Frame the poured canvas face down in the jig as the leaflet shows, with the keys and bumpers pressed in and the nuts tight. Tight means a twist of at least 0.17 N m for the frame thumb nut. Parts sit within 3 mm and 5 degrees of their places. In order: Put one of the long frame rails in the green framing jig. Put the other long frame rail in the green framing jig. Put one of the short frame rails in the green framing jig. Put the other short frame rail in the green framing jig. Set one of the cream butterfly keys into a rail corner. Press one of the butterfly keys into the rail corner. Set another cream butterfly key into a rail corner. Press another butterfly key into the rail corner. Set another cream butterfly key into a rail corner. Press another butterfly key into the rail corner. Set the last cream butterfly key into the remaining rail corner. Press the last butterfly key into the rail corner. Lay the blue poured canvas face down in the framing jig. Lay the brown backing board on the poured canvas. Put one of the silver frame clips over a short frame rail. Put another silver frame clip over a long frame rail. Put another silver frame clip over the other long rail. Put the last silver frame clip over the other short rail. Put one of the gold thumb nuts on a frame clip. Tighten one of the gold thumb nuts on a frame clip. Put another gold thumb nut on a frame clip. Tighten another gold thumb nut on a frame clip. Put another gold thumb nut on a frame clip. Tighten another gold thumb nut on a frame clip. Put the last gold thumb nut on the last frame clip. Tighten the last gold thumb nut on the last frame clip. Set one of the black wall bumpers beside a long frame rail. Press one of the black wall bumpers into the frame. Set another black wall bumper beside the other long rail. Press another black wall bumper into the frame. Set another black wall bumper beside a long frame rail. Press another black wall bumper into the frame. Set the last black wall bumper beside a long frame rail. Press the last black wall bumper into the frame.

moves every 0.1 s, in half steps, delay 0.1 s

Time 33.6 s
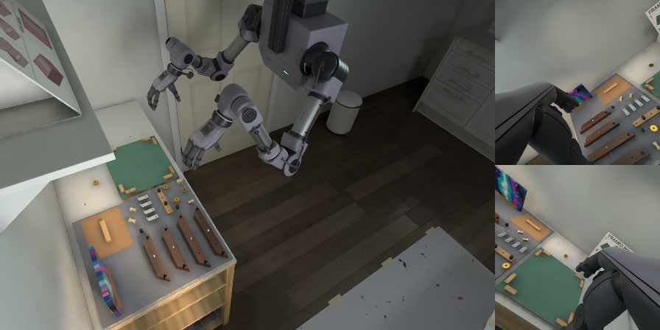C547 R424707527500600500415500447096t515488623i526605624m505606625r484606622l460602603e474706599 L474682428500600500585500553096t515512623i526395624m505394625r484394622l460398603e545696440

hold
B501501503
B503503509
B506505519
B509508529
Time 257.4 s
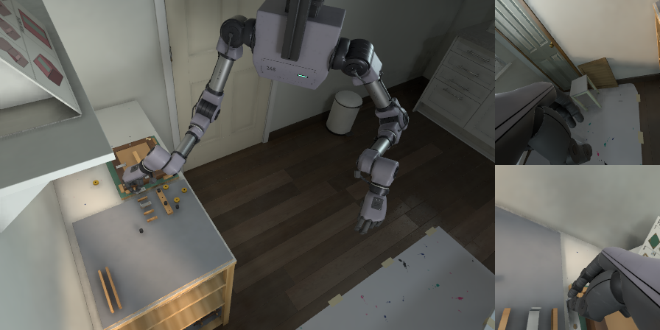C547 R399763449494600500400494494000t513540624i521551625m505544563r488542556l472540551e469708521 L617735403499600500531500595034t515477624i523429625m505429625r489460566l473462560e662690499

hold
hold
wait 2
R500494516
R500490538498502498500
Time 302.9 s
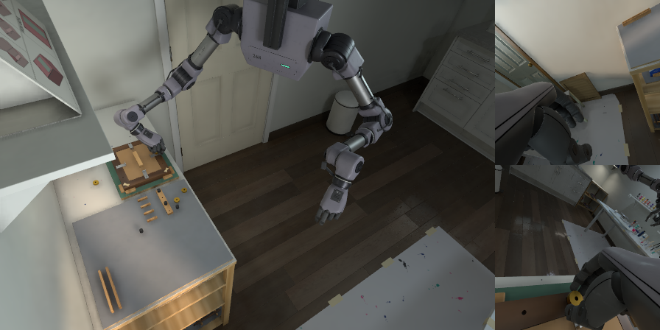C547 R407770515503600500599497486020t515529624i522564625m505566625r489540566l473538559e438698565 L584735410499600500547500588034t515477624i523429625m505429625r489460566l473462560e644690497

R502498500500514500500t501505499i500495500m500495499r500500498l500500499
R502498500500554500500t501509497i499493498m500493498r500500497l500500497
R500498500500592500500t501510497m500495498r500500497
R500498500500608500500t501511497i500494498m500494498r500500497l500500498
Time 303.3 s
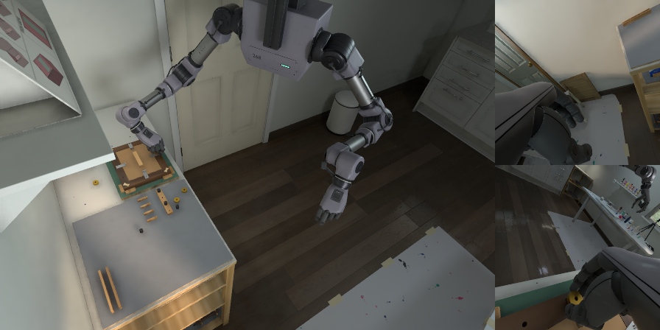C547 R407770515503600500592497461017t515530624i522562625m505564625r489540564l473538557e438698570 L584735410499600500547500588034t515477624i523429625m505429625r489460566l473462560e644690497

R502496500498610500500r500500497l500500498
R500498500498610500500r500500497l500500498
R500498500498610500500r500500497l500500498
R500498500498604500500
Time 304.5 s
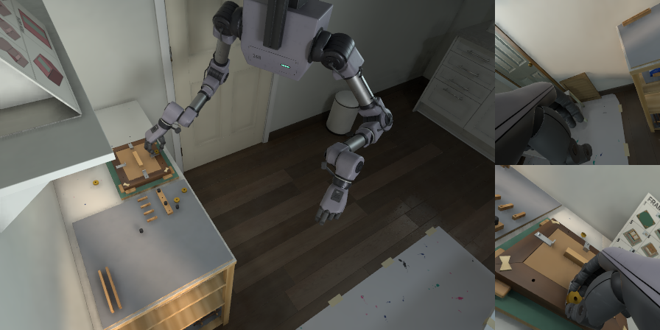C547 R408769514499600497412497452017t515531624i522562625m505563625r488542556l472540551e475707594 L584735410499600500547500588034t515477624i523429625m505429625r489460566l473462560e644690497

R498498498502612502500
R498498498502612502500
R498498500502608502500m500495498r500501500l500501500
R500496500502554502500t501505498i500498499m500498499
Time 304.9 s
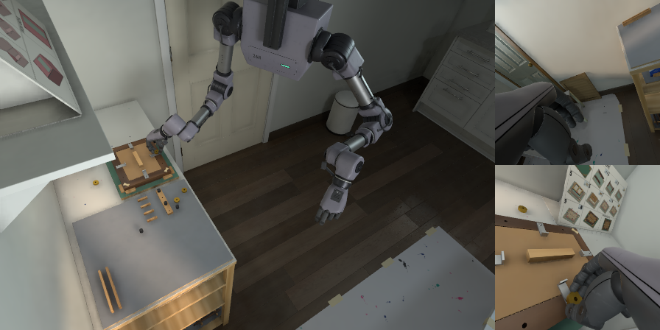C547 R407769514497600500409497541017t515530624i522562625m505563625r488542556l472540551e482713572 L584735410499600500547500588034t515477624i523429625m505429625r489460566l473462560e644690497

R500494500504466500500t501500500i500501500m500501500r500499500l500499500
R502496504502410500500t500499500r500499500l500499500
R502494504500392500500
R502496502500388500500t499499500i500501500m500501500
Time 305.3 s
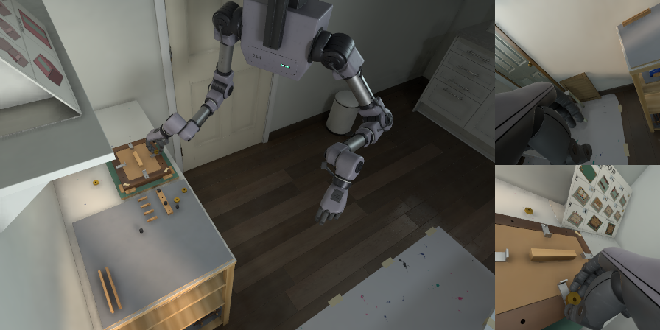C547 R407769514497600500401497515020t515529624i522563625m505564625r488542556l472539551e482713573 L584735410499600500547500588034t515477624i523429625m505429625r489460566l473462560e644690497

R500498502500386500500t500498500i500502500m500502500
R500498502498386500500t500496500i500504500m500504500
R500496502498388500500i500504500m500504500r500500502l500500501
R500496502498394500500i500503500r500499505l500499504
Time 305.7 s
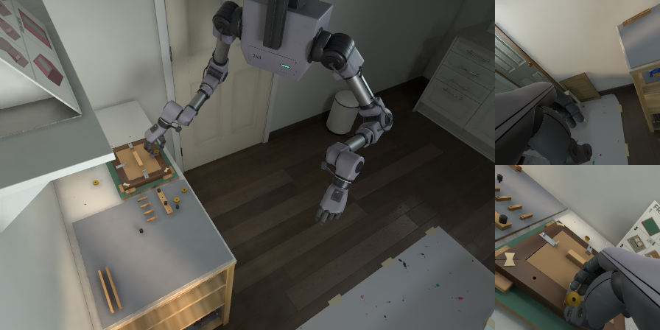C547 R408769514498600499416497445024t515527624i522565625m505566625r488542556l472539551e474706595 L584735410499600500547500588034t515477624i523429625m505429625r489460566l473462560e644690497

R498498502498398498500r500498506l500498506
R498500502498404498500i500501500r500499506l500498505
R496500502500402498500r500499505l500499504
R498498500500404496500l500500503
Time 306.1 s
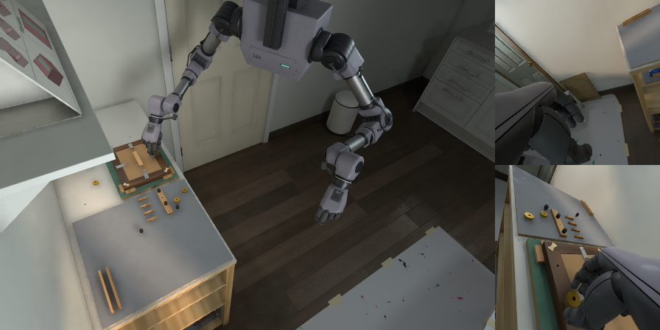C547 R408769515499600497486497401029t515525624i522568625m505569625r489540563l473537557e454695604 L583735410499600500547500588034t515477624i523429625m505429625r489460566l473462560e644690497

R498496498500398496500r500500502
R498496498500394498500
R498498498498390496500
R498500498500390496500t500502500i500499500m500498500
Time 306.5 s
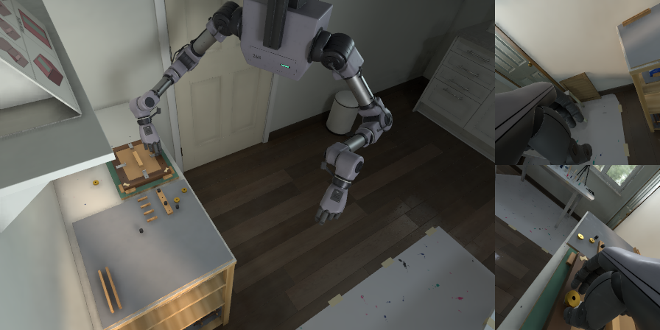C547 R407769515501600498559498419029t515525624i522569625m505569625r489540566l473537559e439692594 L584735410499600500547500588034t515477624i523429625m505429625r489460566l473462560e644690497

R500502496502390498500t500505500i500496500m500495500
R502502496502396498500m500495500
R502500498502432498500t500504500i500496500m500495500
Rt500504500i500496500m500495500
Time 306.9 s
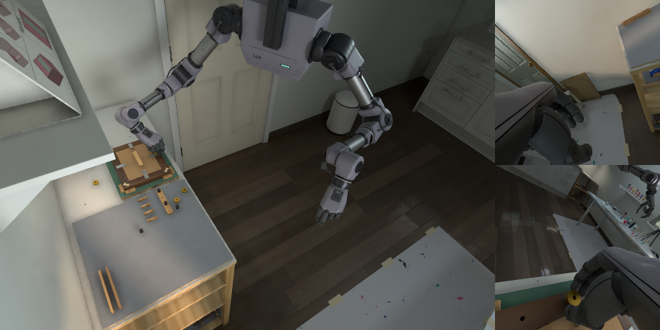C547 R407769514503600498598496482021t515528624i522565625m505564625r489540566l473537559e438698569 L584735410499600500547501588034t515477624i523429625m505429625r489460566l473462560e644690497

Rt500499500i500501500m500495500
R500500500t501503499i500499500m500499499
Rt501508498i500497499m500498498r500500498l500500499
R500502502502520500500t501510498i500496499m500497498r500500497l500500497
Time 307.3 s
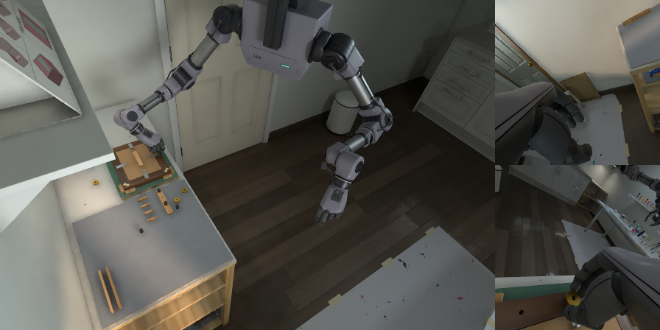C547 R407769514503600500599497486020t515529624i522564625m505562626r489540566l473537559e438698564 L584735410499600500547500588034t515477624i523429625m505429625r489460566l473462560e644690497

R500504504502562500500t501507498i500497499m500497499r500500497
R501504506500598500500t501507498r500500497l500500497
R503504506498608500500t501508498i500496499m500496498r500500497l500500498
R502504504498610500500t502509498i500495499m500494498r500500497l500500498
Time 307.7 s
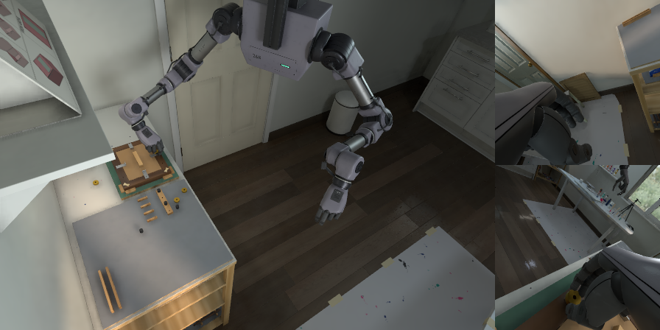C547 R407769515503600499580497440018t514531624i522564625m505563625r489540562l473537556e437696578 L583735410499600500547500588034t515477624i523429625m505429625r489460566l473462560e644690497

R502504504498612500500t502510498r500500497l500500498
R504502504498608500500r500501497l500501498
R504502502498602500500i500494498l500501498
R504504500498598500500r500501498
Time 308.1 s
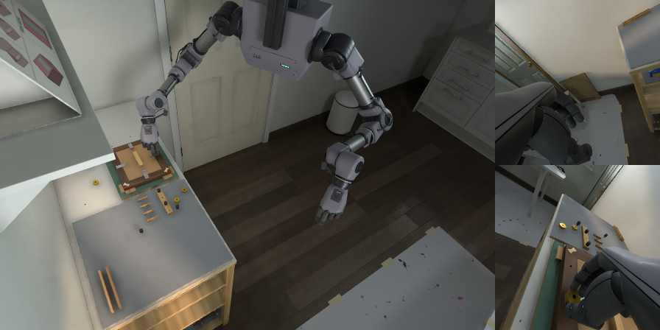C547 R407769515501600498512498401017t515531624i522565625m505563625r488541558l473538553e443691600 L583735410499600500547500588034t515477624i523429625m505429625r489460566l473462560e644690497

R504502500498598502500
R504502500498596502500r500501499l500501499
R504502498498600502500
R502502498500606502500
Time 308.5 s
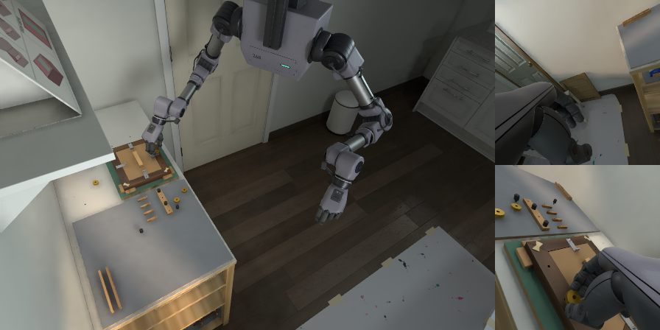C547 R407769515500600497443497418017t515531624i522564625m505562625r488542556l473539552e462699603 L584735410499600500547500588034t515477624i523429625m505429625r489460566l473462560e644690497

R502502496500612502500
R500502496500612502500
R500502498502610502500
R500502498502612502500
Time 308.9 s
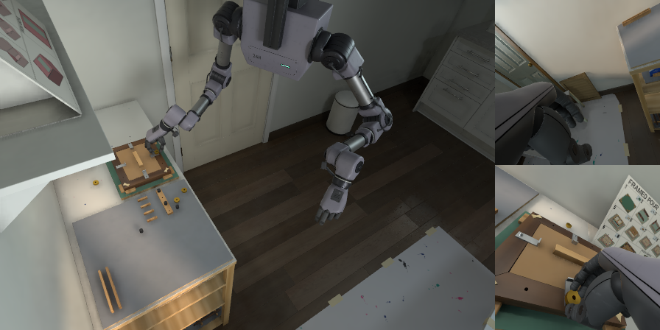C547 R408770515498600498401498485017t515530624i522563625m505561625r488542556l472539551e479709588 L584735410499600500547500588034t515477624i523429625m505429625r489460566l473462560e644690497

R498502496502612502500
R498500496502604502500t501509497i500497499m500497498r500501500l500501499
R498498498502536502500t501504499i500499500m500499500
R500498500502452502500t501500500i500501500m500500501r500499500l500499500
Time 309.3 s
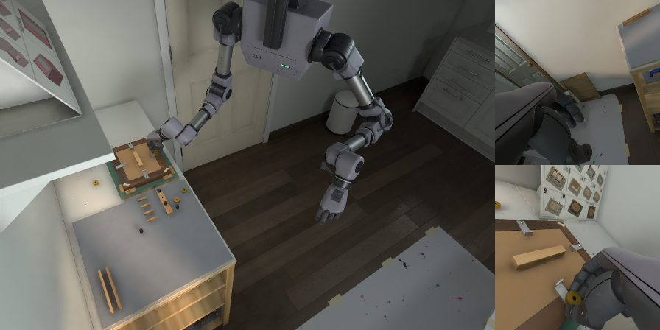C547 R407769514497600500417497555018t514530624i522563625m505562625r488543556l472540551e480713566 L584735410499600500547501588034t515477624i523429625m505429625r489460566l473462560e644690497

R500496504502402500500m500499500r500499500l500499501
R500496502502392500500t500499500i500501500m500501500
R500494500500388500500i500501500
R502496502498388500500t500498500i500502500m500503500
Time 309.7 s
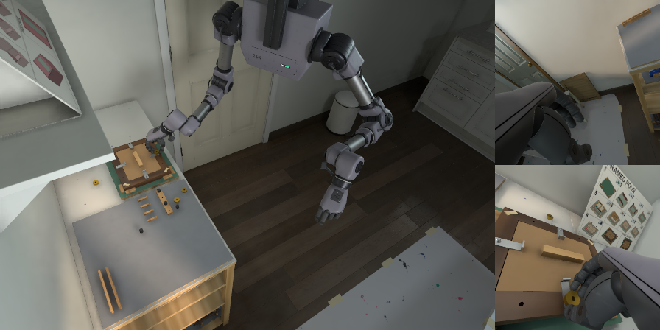C547 R407769515497600500400497490021t515528625i522565625m505563625r488542556l472539552e482712580 L584735410499600500547500588034t515477624i523429625m505429625r489460566l473462560e644690497

R500498502498388500500t500497500i500503500m500505499
R500498502498388500500t500497500r500500502l500500501
R500498500498396498500m500503500r500499502l500499502
R500498502498402498500r500499505l500499504
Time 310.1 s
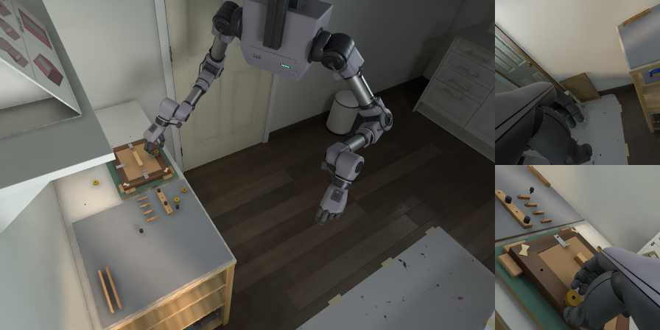C547 R408769515498600498439497421028t515525625i522568625m505568625r488542557l473539552e469703600 L584735410499600500547500588034t515477624i523429625m505429625r489460566l473462560e644690497

R498498500498406498500r500499506l500499505
R498498502500406498500r500499506l500499505
R496496500500402498500i500501500m500501500
R496498498500398498500r500500502
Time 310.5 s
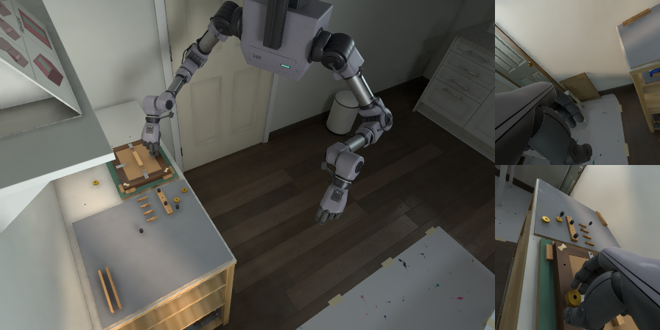C547 R407769515500600498505498400028t515525625i522568625m505568625r489540564l473538558e448692604 L584735410499600500547500588034t515477624i523429625m505429625r489460566l473462560e644690497

R500498498498392496500
R500498498498390496500
R500500498500388496500t500503500m500498500r500500501l500500501
R502502496502388498500t500506500i500497500m500496500
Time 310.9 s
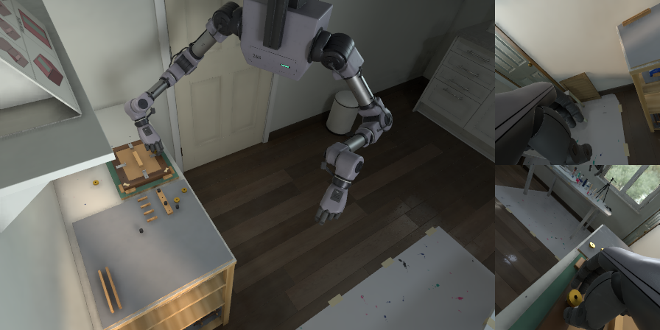C547 R407769515502600498575497434029t515525625i522569625m505569625r489540565l473537559e438693588 L583735410499600500547500588034t515477624i523429625m505429625r489460566l473462560e644690497

R502500496502396498500m500496501
R502498498502438498500t500505500i500497500m500496500
Rt500500499i500497501m500495500
R502500502504496500500t500499500i500497501m500497500
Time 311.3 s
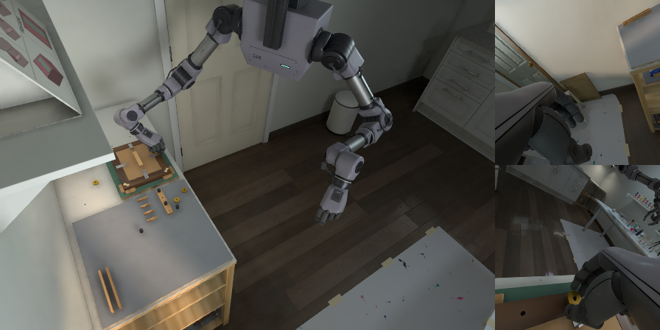C547 R407769515504600499599496486021t515529625i522566625m505564626r489540566l473537560e438698565 L583735410499600500547501588034t515477624i523429625m505429625r489460566l473462560e644690497

Ri500495500m500500499
Ri499493499m500500499
Rt500502500i500497500m500499500
Rt500506498i500497499m500496499r500500499l500500499
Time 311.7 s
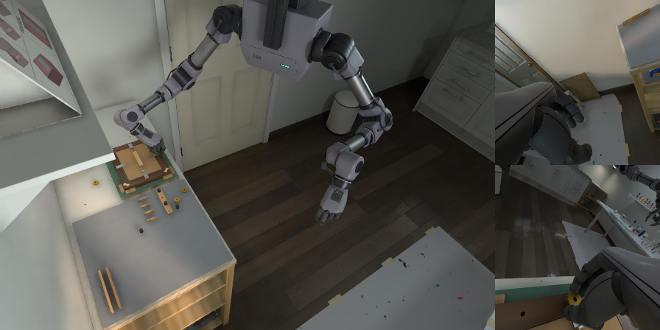C547 R408769515504600501599496486020t515528625i522562626m505564625r489540566l473537560e438698564 L584735410499600500547500588034t515477624i523429625m505429625r489460566l473462560e644690497

R498502500498528500500t501510497i500496498m500494498r500500497l500500497
R498504500498572502500i500495498m500495498
R498502502498602502500r500500497l500500497
R498500502498610500500t501509498i499494498m500495498r500500497l500500498
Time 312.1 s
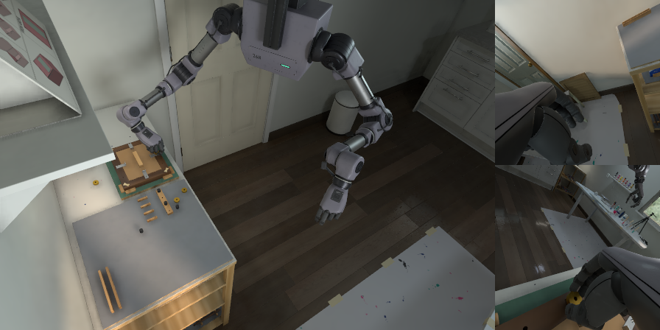C547 R407770515503600499589497454017t515530624i522562625m505563625r489540563l473537557e438697572 L584735410499600500547500588034t515477624i523429625m505429625r489460566l473462560e644690497

R498500502498614500500i499493498m500494498l500500498
R498502502498614502500t501510498r500500497l500500498
R500502502498608502500i499492498l500501498
R500502502498602500500r500501497l500501498
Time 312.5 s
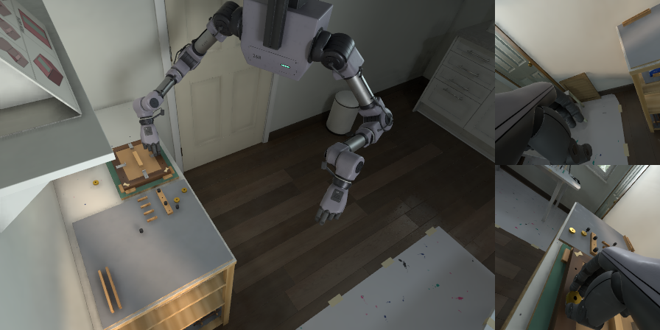C547 R407770515501600498527498404017t515531624i522563625m505563625r489540560l473537554e441692597 L584735410499600500547500588034t515477624i523429625m505429625r489460566l473462560e644690497

R500500502498598500500
R500500500498596502500r500501498l500501498
R500502500498598504500
R500502500500604504500
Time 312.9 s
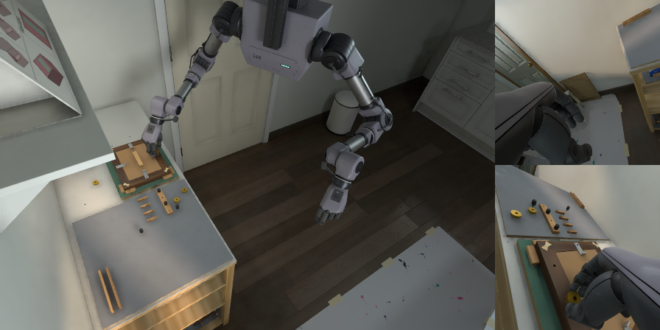C547 R407769515500600497456497410017t515531624i522562626m505563625r488542557l473539552e457697603 L584735410499600500547500588034t515477624i523429625m505429625r489460566l473462560e644690497

R500502500500606502500r500501499l500501499
R500502500500612502500
R500502500502612502500
R498502500502610502500
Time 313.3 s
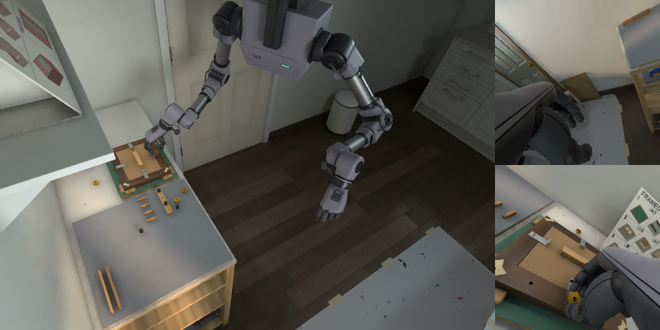C547 R407770514498600498405497470017t515530624i522562626m505562625r488542556l472540551e477708592 L584735410499600500547500588034t515477624i523429625m505429625r489460566l473462560e644690497

R498502500502610502500
R500502500502610502500
R500500500504598500500t501508498i500495499m500496499
R500498500504522500500t500503499i500498499m500499499
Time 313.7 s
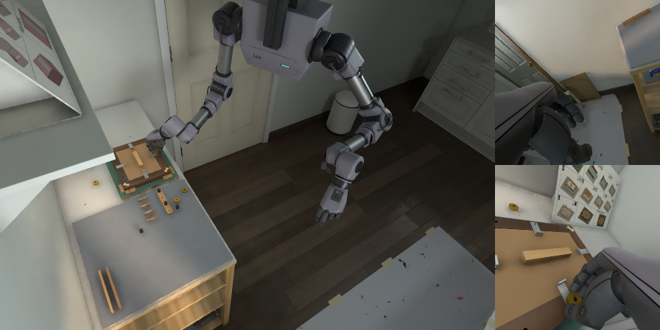C547 R407770514497600500412497547017t515530624i522561625m505562625r488543556l472540551e481713569 L584735410499600500547501588034t515477624i523429625m505429625r489460566l473462560e644690497

R502498500502438500500t501500500i500501500m500500499
R502498504500398500500t501500500m500501500
R502496502500390500500t500499500i500501500m500501500
R502496502500388502500t499499500i500501500m500501500
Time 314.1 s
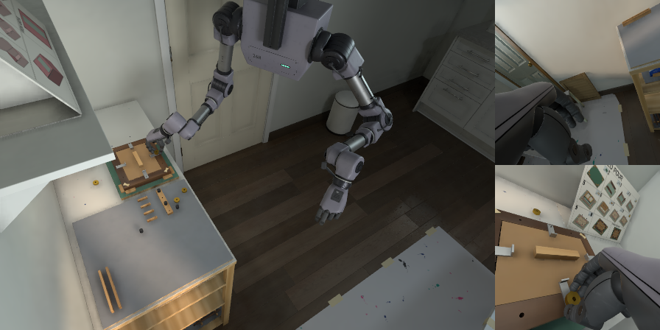C547 R407769514497600500400497506020t516528625i522563626m505563625r488543556l472540551e482713575 L584735410499600500547500588034t515477624i523429625m505429625r489460566l473462560e644690497

R500496502498390500500t499497500i500503500m500503500
R500498502498390498500t500496499i501506499m500505500r500499503l500499502
R500498502498392500500r500498506l501498505
R500498502498394500500t500499500i500503500r500498506l501498506
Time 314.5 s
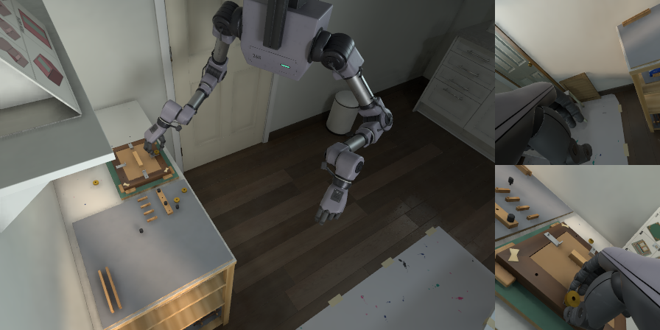C547 R408769514497600499427497431028t515525624i522568625m505567625r488542558l472539552e473705596 L584735410499600500547500588034t515477624i523429625m505429625r489460566l473462560e644690497

R498498502498400498500r500499506l500499505
R498498502498402498500i500499500l500500504
R498498502500404498500r500500503
R498498500500402496500
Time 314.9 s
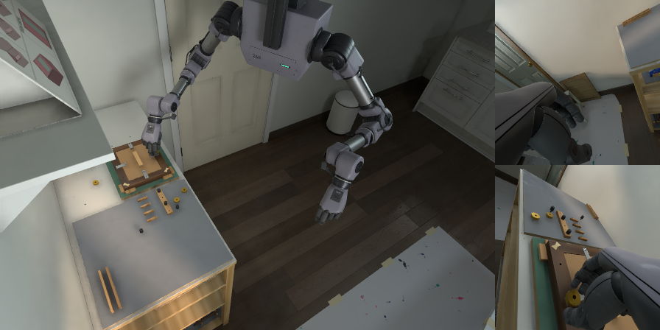C547 R407769515498600497493497400030t515524624i522569625m505569625r489540565l473538559e453694604 L583735410499600500547500588034t515477624i523429625m505429625r489460566l473462560e644690497

R498496498500396496500
R498496498500390496500
R500500498500390496500
R498502496500388498500t500503500i500498500m500497500
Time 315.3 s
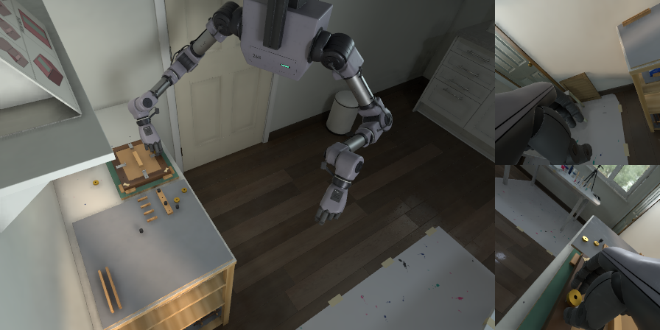C547 R407769515501600498565498424029t515524624i522569625m505569625r489540566l473538559e439692592 L584735410499600500547500588034t515477624i523429625m505429625r489460566l473462560e644690497

R498502496502388498500t500505500i500496500m500496500
R502500496502408498500t500505500m500496500
R502498498502452498500t500505500i500496500m500501500
Rt500504500i500496500
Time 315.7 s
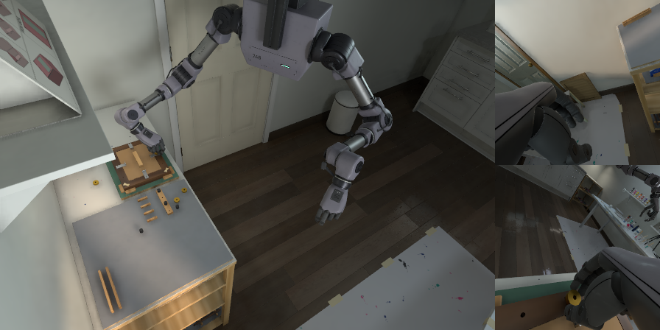C547 R407770514503600498599497484021t515529625i522565625m505565625r489540566l473538559e438698567 L584735410499600500547501588034t515477624i523429625m505429625r489460566l473462560e644690497

Rt500499500i500496500
Rt500502499i500499500m500499500
R502500500502520500500t501507498i500499499m500497499r500500499l500500499
R502500498502562500500r500500497l500500497
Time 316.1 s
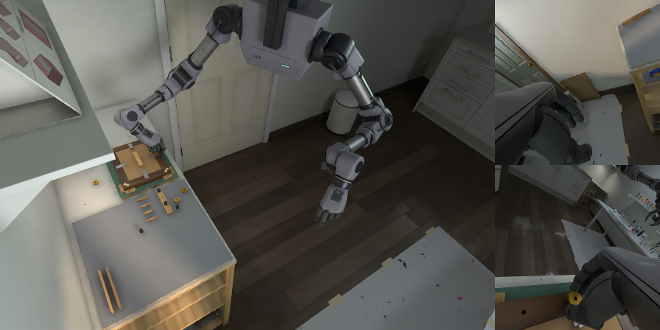C547 R407770515503600499599497484021t515529624i522563625m505567625r489540566l473538559e438698565 L584735410499600500547500588034t515477624i523429625m505429625r489460566l473462560e644690497

R502500500502596498500t500506499
R504498500500608498500t501506499i500497500m500498500r500500497l500500498
R504500500498612500500t501507498i500496499r500500497l500500498
R504500500498612500500t501508498i500495499m500497499l500500498
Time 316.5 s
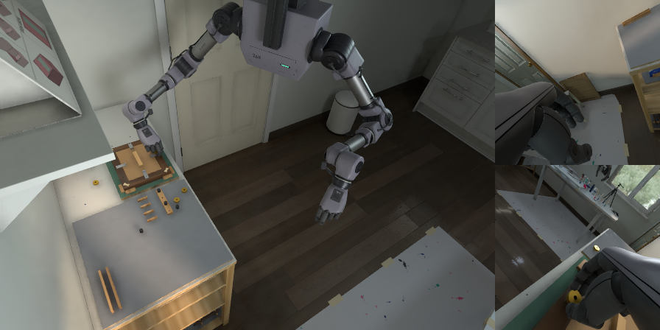C547 R407770515503600499566498425018t515531624i522564625m505565625r489540562l473538556e438695584 L583735410499600500547500588034t515477624i523429625m505429625r489460566l473462560e644690497

R502500500498608500500t502509498m500497499r500500497l500500498
R502500498496602500500t502510497m500496498l500501498
R502500498496598502500i500494498r500501497l500501498
R502500498498598502500l500501498
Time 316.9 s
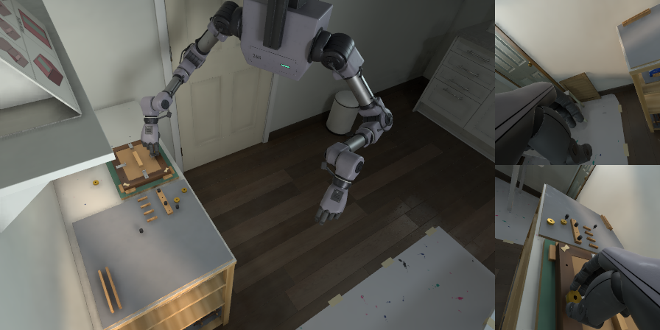C547 R407770515502600497494498400017t515532624i522564625m505565624r489540559l473538553e446692602 L584735410499600500547500588034t515477624i523429625m505429625r489460566l473462560e644690497

R502498496498598502500m500496499
R502500496498602502500r500501499l500501499
R500500496500606504500
R500500496502608504500
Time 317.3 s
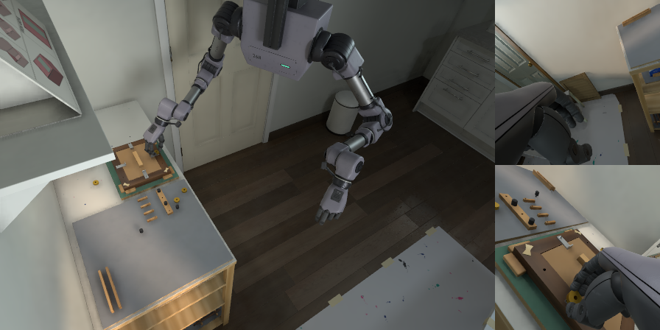C547 R408770514500600496429497430017t515532624i522563625m505565625r488542557l472540552e467702600 L584735410499600500547500588034t515477624i523429625m505429625r489460566l473462560e644690497

R500500498502612504500
R498500498500612502500
R498498498502610502500
R498498498502612502500
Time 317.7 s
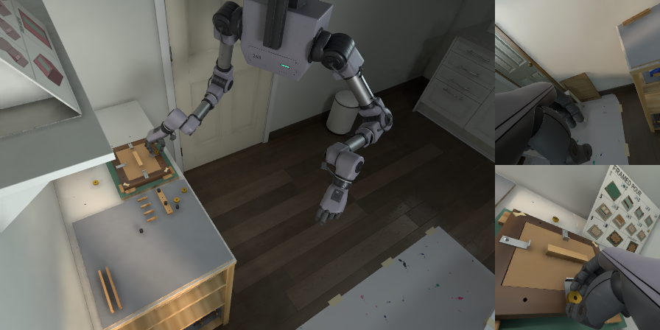C547 R408770514497600498400497506017t515532624i522563625m505565625r488542556l472540551e481711583 L584735410499600500547500588034t515477624i523429625m505429625r489460566l473462560e644690497

R498500498502604502500t501509498i500496499m500497499r500501499
R498498500504536502500t501504499i500498499m500499499
R500496500504452500500t501500500i500501500m500501500r500499500
R501496506502404500500t501499500r500499501
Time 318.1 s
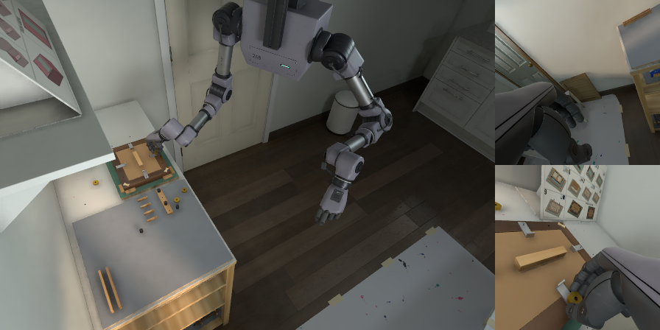C547 R407769514496600500412496547018t515531624i522563624m505565624r488543556l472540551e481713565 L583735410499600500547501588034t515477624i523429625m505429625r489460566l473462560e644690497

R500494504500390500500i500501500m500501500
R500494502500388500500t499499500i500501500m500502500
R500496504500388500500t499498499i500503500m500503500
R500498502498390500500
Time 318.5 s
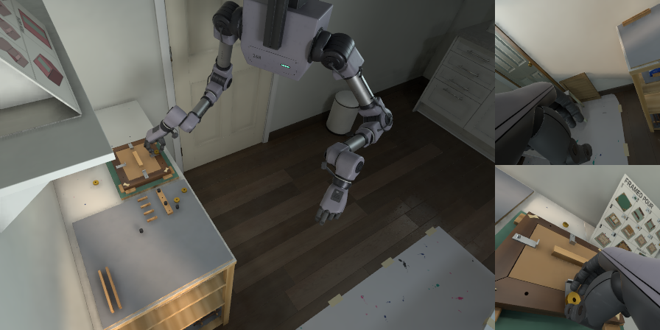C547 R408769514497600499405497470021t516529624i522565625m505567624r488542557l472540551e480710586 L584735410499600500547500588034t515477624i523429625m505429625r489460566l473462560e644690497

R500498502498388500500t499498500m500501500
R498498502498394498500t500497500i500501500r500499504l500499503
R498498502498400498500t500498501i500501501m500500501r500499505l500499504
R498498502498402498500i500502501r500498506l500499505
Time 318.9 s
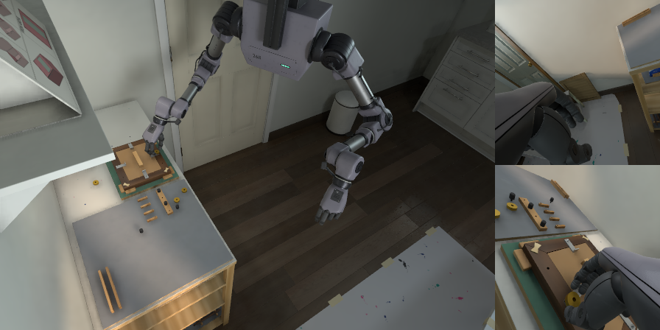C547 R408769514499600497455497411027t515526624i522567625m505568625r488541559l473539553e464700602 L584735410499600500547500588034t515477624i523429625m505429625r489460566l473462560e644690497

R498500500500404498500t500499500r500499505l500499504
R496498500500404498500r500500504l500499504
R498498500500394498500
R498496498498390496500
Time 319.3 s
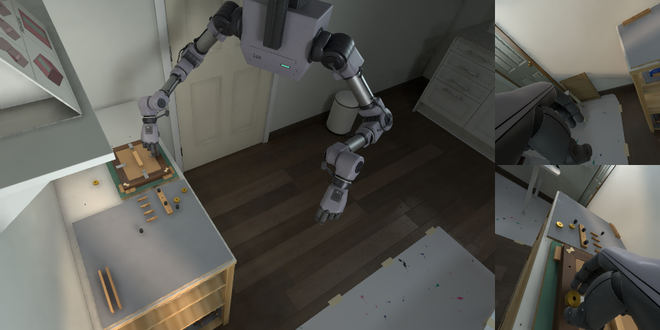C547 R407769515501600498525498403029t515525624i522569626m505568625r489540565l473538559e444691601 L584735410499600500547500588034t515477624i523429625m505429625r489460566l473462560e644690497

R500498496498386496500
R500500498500388498500t500502501i500496500m500497500
R500502498502390498500t500504501i499494500m500495500
R500502496502402498500t500505500i499494500m500494500
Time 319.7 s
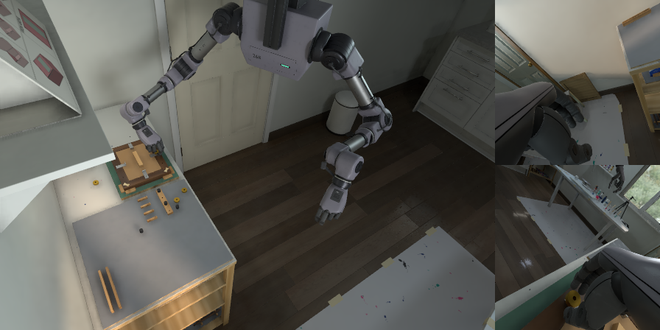C547 R407769515503600498588497453026t515526625i522567626m505567626r489540566l473538559e437695580 L584735410499600500547500588034t515477624i523429625m505429625r489460566l473462560e644690497

R502500496504442498500t500506500i499494500m500494500
Rt500506500i500498500m500494500
Rt500501499i500499499m500494499
Rt501505498i500494498m500498498
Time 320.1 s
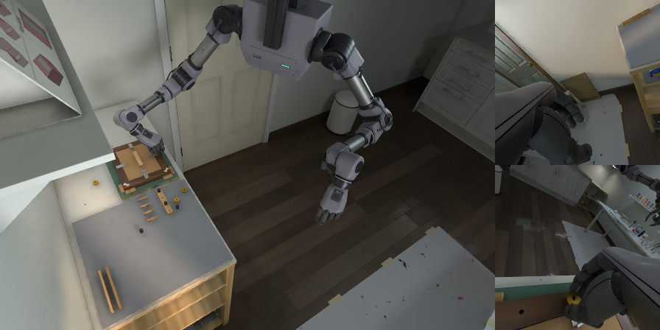C547 R407769514504600500599496487018t515529625i522564626m505561626r489540566l473538559e438698563 L584735410499600500547500588034t515477624i523429625m505429625r489460566l473462560e644690497

R500500502500500500500t501504499i500495499m500499499
Rt500502500i500500501m500501500
Rt500500501i500502501m500501501
hold
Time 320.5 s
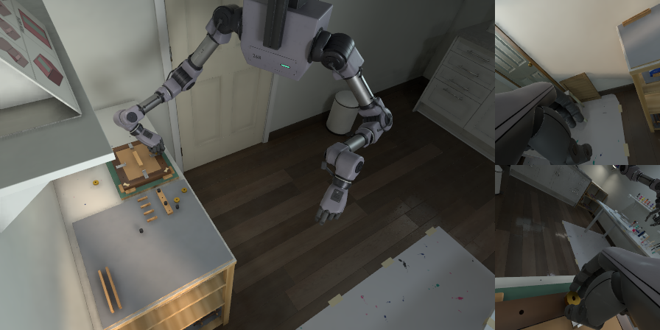C547 R407769514504600501599496487020t514528625i522564627m505562626r489540566l473538559e438698563 L584735410499600500547500588034t515477624i523429625m505429625r489460566l473462560e644690497

Rt500499500i500501499m500501500
Rt500499500i500502500m500501500
Rt500496500i500504500m500504500
Rt501494499i501506499m500508499
Rt501496499
Ri500502499m500504499
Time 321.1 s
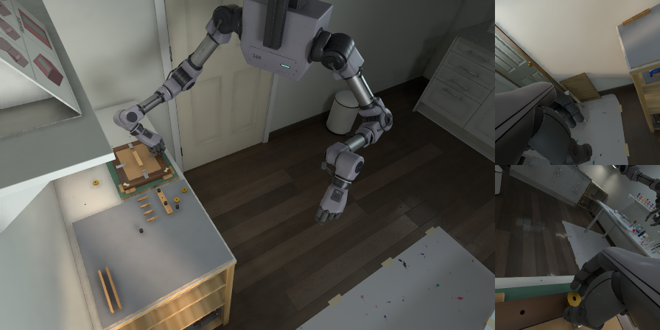C547 R407769515504600501599496487028t515525625i522568626m505567626r489540566l473538559e438698563 L584735410499600500547500588034t515477624i523429625m505429625r489460566l473462560e644690497

Rt500501500
Rt500501500
Rm500499500
hold
R500496500
R500490498
R498482496500504500500
